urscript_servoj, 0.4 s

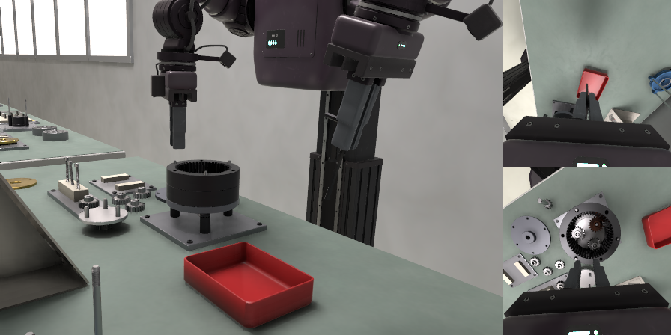R joints 109 3 -109 91 -71 18 20, 443 49 160, 0 0 -100, 38 92 0, 22. L joints 142 70 -143 91 -81 29 24, 459 428 222, 4 -26 -97, 99 14 0, 5. Torso joints 780. Base. Camera 855 725 293, -64 -74 -22, -76 65 4
servoj([1.9029, 0.0502, -1.9085, 1.5885, -1.2411, 0.3216, 0.3572]) # right
rq_move(203) # right
servoj([2.4724, 1.2284, -2.4938, 1.5833, -1.4058, 0.5055, 0.4164]) # left
rq_move(244) # left
set_torso([0.780])
set_base([0.000, 0.000, 0.0000])

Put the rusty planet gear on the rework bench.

servoj([1.9179, -0.0129, -1.8887, 1.6087, -1.2350, 0.3309, 0.7092]) # right
rq_move(196) # right
servoj([2.4735, 1.2279, -2.4934, 1.5829, -1.4073, 0.5064, 0.4162]) # left
rq_move(255) # left
set_base([0.000, 0.000, 0.0002])
